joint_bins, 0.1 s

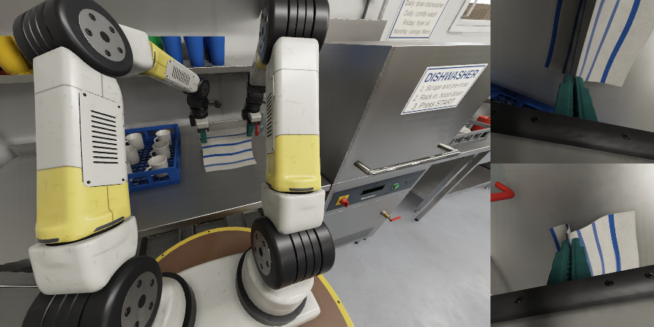R joints -1 26 -14 93 2 42 -104, 684 -269 129, 29 1 -96, -96 -1 -29, 3. L joints -17 34 10 88 -28 49 -50, 680 -44 129, 29 0 -96, -96 -1 -29, 3. Camera -52 -26 516, 77 -23 -60, -29 -96 0

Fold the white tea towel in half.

128 125 129 127 128 128 127 0 128 125 128 126 127 128 127 13
